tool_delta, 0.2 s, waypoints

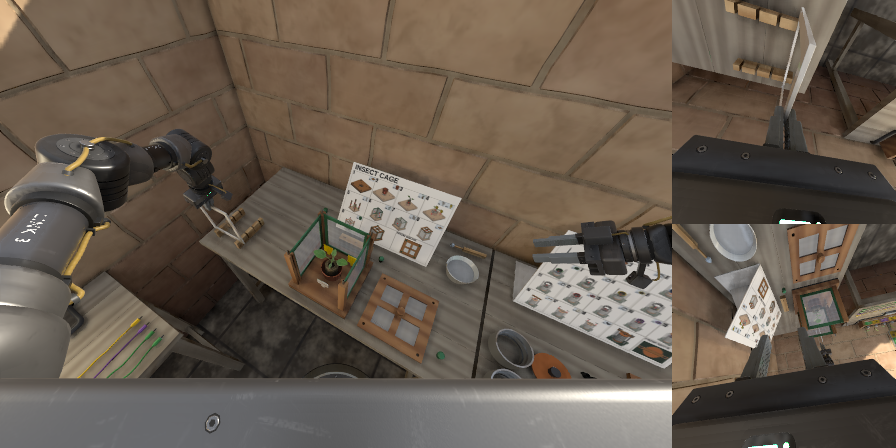R 489 461 281, -62 70 35, -50 -1 -87, 38. L -462 604 557, -29 94 18, -50 2 -87, 4. Base. Head 0 52. Camera 825, 0 79 62, 100 0 0

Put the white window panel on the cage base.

R500500500 L492499460500500500496 B500500500
